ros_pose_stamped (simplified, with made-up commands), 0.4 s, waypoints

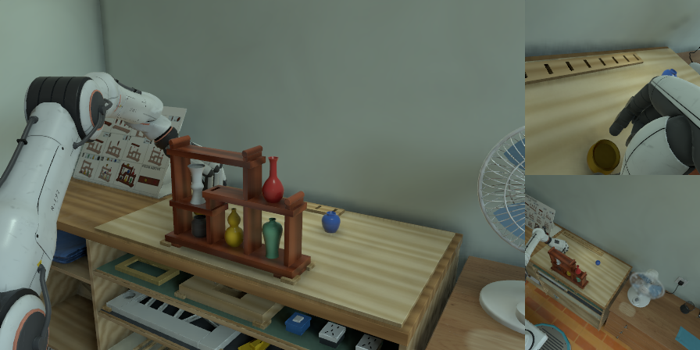R 784 273 59, 13 10 -99, 57 -82 -1, 39, tips 21 25 176, 21 108 178, 9 62 106, -14 58 94, -31 55 84. Base. Camera -153 -505 475, 82 51 -28, 53 -85 0
pose: {position: {x: 0.7840, y: 0.2726, z: 0.0588}, orientation: {x: -0.951, y: -0.296, z: -0.079, w: 0.027}}
gripper: {position: 0.0389}
thumb: {thumb_x: 0.0213, thumb_y: 0.0250, thumb_z: 0.1764}
index: {index_x: 0.0213, index_y: 0.1082, index_z: 0.1782}
middle: {middle_x: 0.0091, middle_y: 0.0623, middle_z: 0.1057}
ring: {ring_x: -0.0144, ring_y: 0.0576, ring_z: 0.0937}
little: {little_x: -0.0305, little_y: 0.0554, little_z: 0.0842}
base: {forward: 0.0000, left: 0.0000, turn_left: 0.000}

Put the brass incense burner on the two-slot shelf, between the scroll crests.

pose: {position: {x: 0.7826, y: 0.2721, z: 0.0469}, orientation: {x: -0.951, y: -0.297, z: -0.080, w: 0.027}}
gripper: {position: 0.0386}
thumb: {thumb_x: 0.0212, thumb_y: 0.0251, thumb_z: 0.1764}
index: {index_x: 0.0212, index_y: 0.1083, index_z: 0.1782}
middle: {middle_x: 0.0091, middle_y: 0.0620, middle_z: 0.1053}
ring: {ring_x: -0.0145, ring_y: 0.0576, ring_z: 0.0939}
little: {little_x: -0.0303, little_y: 0.0554, little_z: 0.0842}
base: {forward: 0.0001, left: 0.0001, turn_left: 0.000}
